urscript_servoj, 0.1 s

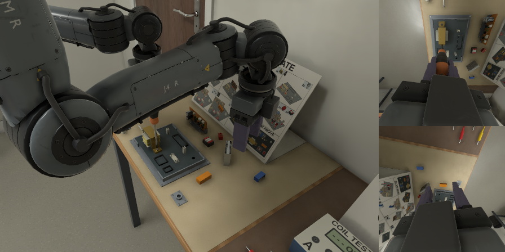R joints -2 8 -12 100 48 -100 36, 399 -270 233, 0 0 -100, -94 -33 0, 52. L joints -1 4 -52 97 39 -94 90, 308 5 206, 0 -1 -100, 98 -21 0, 28. Torso joints 782. Base. Camera 47 -577 630, 43 65 -63, 84 -55 0
servoj([-0.0390, 0.1358, -0.2042, 1.7524, 0.8297, -1.7432, 0.6246]) # right
rq_move(115) # right
servoj([-0.0114, 0.0733, -0.9020, 1.6906, 0.6891, -1.6360, 1.5724]) # left
rq_move(178) # left
set_torso([0.782])
set_base([0.000, 0.000, 0.0000])

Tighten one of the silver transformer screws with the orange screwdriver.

servoj([-0.0381, 0.1357, -0.2037, 1.7516, 0.8295, -1.7432, 0.6243]) # right
servoj([0.0304, 0.0648, -0.9635, 1.6556, 0.8933, -1.6513, 1.8648]) # left
rq_move(255) # left
